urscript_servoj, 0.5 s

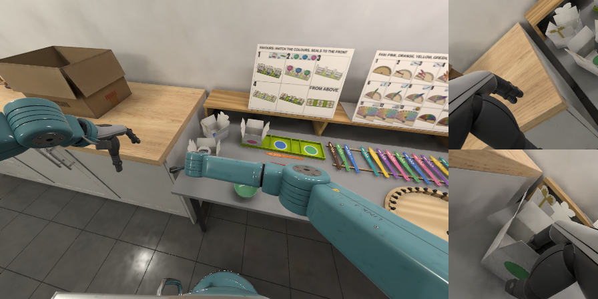R joints 67 -8 -88 66 14 -77 87, 549 98 836, 15 -1 -99, 99 -6 15, 26, tips 15 26 125, 21 67 125, 4 67 126. L joints 89 78 -83 128 59 -68 56, 460 320 1002, 0 0 -100, -100 0 0, 96, tips 15 12 123, 21 -106 124, 4 -106 125. Torso joints 305. Base. Head 2 47. Camera 149 2 1361, 68 2 -73, 3 -100 0
servoj([1.1723, -0.1445, -1.5339, 1.1467, 0.2448, -1.3492, 1.5114]) # right
rq_move(187) # right
set_thumb([0.015, 0.026, 0.125]) # right
set_index([0.021, 0.067, 0.125]) # right
set_middle([0.004, 0.067, 0.126]) # right
servoj([1.5573, 1.3652, -1.4419, 2.2399, 1.0211, -1.1829, 0.9748]) # left
rq_move(0) # left
set_thumb([0.015, 0.012, 0.123]) # left
set_index([0.021, -0.106, 0.124]) # left
set_middle([0.004, -0.106, 0.125]) # left
set_torso([0.305])
set_base([0.000, 0.000, 0.0000])
set_head([0.0284, 0.8172])

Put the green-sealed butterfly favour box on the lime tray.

servoj([1.1726, -0.1438, -1.5338, 1.1479, 0.2450, -1.3497, 1.5117]) # right
rq_move(232) # right
set_thumb([0.015, 0.035, 0.125]) # right
set_index([0.021, 0.058, 0.126]) # right
set_middle([0.004, 0.057, 0.126]) # right
